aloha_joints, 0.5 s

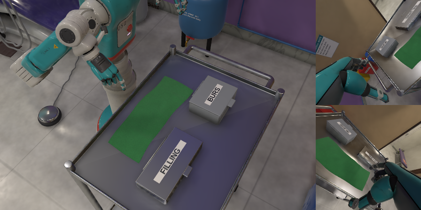R joints 30 89 24 117 95 -100 39, 288 -286 966, -6 13 -99, 99 -14 -7, 46, tips 10 -7 79, 10 69 80, 4 29 49, -6 27 44, -14 25 40. L joints 130 9 -64 98 87 -115 87, 299 -30 1034, 0 0 -100, -100 0 0, 63, tips 10 8 81, 14 -69 82, 3 -70 83, -8 -70 80, -19 -69 68. Torso joints 212. Camera 672 -620 1524, -35 48 -81, 83 55 -4
[2.277, 0.156, -1.120, 1.707, 1.520, -2.015, 1.516, 1.00, 0.010, 0.008, 0.081, 0.014, -0.069, 0.082, 0.003, -0.070, 0.083, -0.008, -0.070, 0.080, -0.019, -0.069, 0.068, 0.524, 1.545, 0.420, 2.050, 1.652, -1.748, 0.674, 0.73, 0.010, -0.007, 0.079, 0.010, 0.069, 0.080, 0.004, 0.029, 0.049, -0.006, 0.027, 0.044, -0.014, 0.025, 0.040, 0.212]

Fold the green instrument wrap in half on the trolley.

[2.271, 0.157, -1.120, 1.713, 1.516, -2.015, 1.519, 1.00, 0.010, 0.008, 0.081, 0.014, -0.069, 0.082, 0.003, -0.070, 0.083, -0.008, -0.070, 0.080, -0.019, -0.069, 0.068, 1.116, 1.429, -0.336, 1.940, 1.533, -1.773, 0.956, 0.74, 0.010, -0.007, 0.079, 0.010, 0.069, 0.080, 0.004, 0.029, 0.049, -0.006, 0.027, 0.044, -0.014, 0.025, 0.040, 0.213]
